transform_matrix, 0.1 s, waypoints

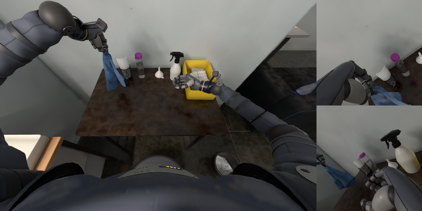R 556 -102 850, -22 95 -21, 97 23 0, 32, tips 15 24 124, 21 71 126, 4 70 125, -13 71 122, -27 73 109. L 613 257 1016, 21 1 -98, -98 0 -21, 0, tips 15 -42 122, 20 -56 125, 4 -55 124, -13 -52 121, -27 -54 109. Base. Head 0 57. Camera 120 0 1301, 54 0 -84, 0 -100 0
right matrix: -0.049 0.974 -0.221 0.556 0.204 0.227 0.952 -0.102 0.978 0.002 -0.209 0.850; gripper: 0.032; thumb: 0.015 0.024 0.124; index: 0.021 0.071 0.126; middle: 0.004 0.070 0.125; ring: -0.013 0.071 0.122; little: -0.027 0.073 0.109
left matrix: 0.004 -0.978 0.210 0.613 -1.000 -0.003 0.005 0.257 -0.005 -0.210 -0.978 1.016; gripper: 0.000; thumb: 0.015 -0.042 0.122; index: 0.020 -0.056 0.125; middle: 0.004 -0.055 0.124; ring: -0.013 -0.052 0.121; little: -0.027 -0.054 0.109
base: 0.000 0.000 0.000
head: 0.002 1.001

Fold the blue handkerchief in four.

right matrix: -0.050 0.974 -0.221 0.557 0.204 0.227 0.952 -0.103 0.978 0.002 -0.210 0.850; gripper: 0.031; index: 0.021 0.070 0.125
left matrix: 0.029 -0.979 0.200 0.600 -1.000 -0.028 0.008 0.233 -0.003 -0.201 -0.980 1.034; thumb: 0.017 -0.050 0.119; index: 0.020 -0.049 0.123; ring: -0.013 -0.053 0.121; little: -0.027 -0.055 0.109
base: 0.000 0.000 0.001
head: -0.008 0.999
